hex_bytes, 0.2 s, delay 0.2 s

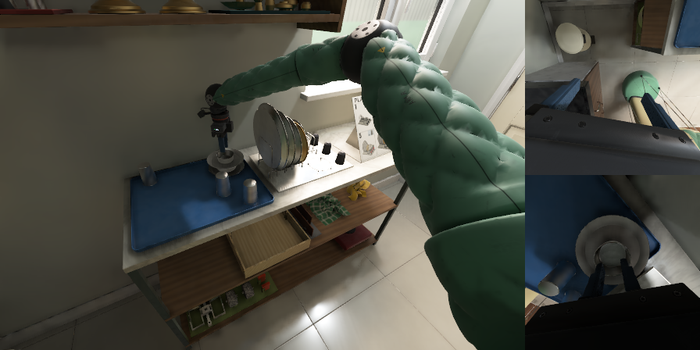R -159 456 769, 0 100 0, 14 0 99, 29. L -591 261 178, 0 100 0, 98 0 21, 110. Base. Camera 570, 0 62 79, 100 -1 0

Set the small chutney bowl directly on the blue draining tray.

7F77FD8BD800800800BBE808800804800800800000800800800
